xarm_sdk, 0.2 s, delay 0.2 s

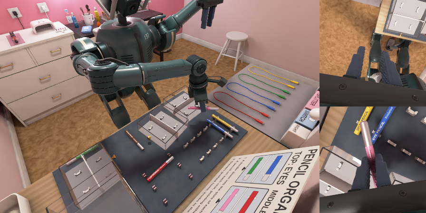R 497 57 101, 19 18 -96, 69 -73 0, 11. L 323 235 355, 0 0 -100, 0 -100 0, 28. Base. Camera 761 -393 599, -56 45 -70, 65 76 -3
right.set_servo_cartesian([496.6, 56.9, 100.9, 179.8, -15.4, 43.5])
right.set_gripper_position(85)
left.set_servo_cartesian([323.1, 235.1, 354.6, 179.8, 0.1, 0.0])
left.set_gripper_position(220)
base.move(0.0, 0.0, 0.0)

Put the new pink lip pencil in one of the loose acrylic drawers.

right.set_servo_cartesian([397.6, 78.5, 102.3, 179.7, -15.0, 73.7])
right.set_gripper_position(0)
left.set_servo_cartesian([323.0, 235.1, 354.6, 179.8, 0.1, 0.0])
base.move(-0.2, 0.0, 0.0)
